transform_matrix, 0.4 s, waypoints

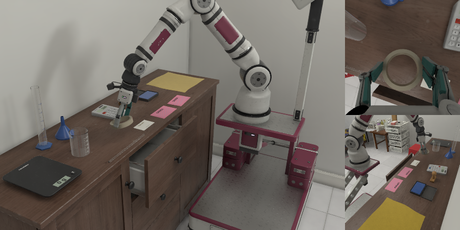R 700 -437 75, 13 -26 -96, -95 -32 -4, 90. Camera 1801 388 741, -80 -42 -43, -47 88 1
matrix: 0.295 -0.947 0.127 0.700 -0.912 -0.319 -0.257 -0.437 0.284 -0.040 -0.958 0.075; gripper: 0.090

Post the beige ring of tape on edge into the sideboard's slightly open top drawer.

matrix: 0.177 -0.983 0.040 0.664 -0.974 -0.169 0.152 -0.361 -0.143 -0.066 -0.987 0.078; gripper: 0.081
